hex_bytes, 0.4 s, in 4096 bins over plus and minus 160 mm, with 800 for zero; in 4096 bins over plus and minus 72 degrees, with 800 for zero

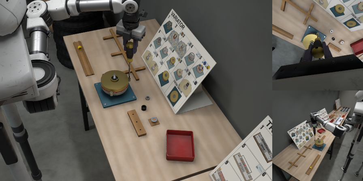R -1 899 1118, 0 100 0, 91 0 -41, 31. Base. Camera 1982, 2 72 70, 100 -3 0

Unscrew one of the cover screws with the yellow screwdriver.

7F77E68017FC803340FF3800800800
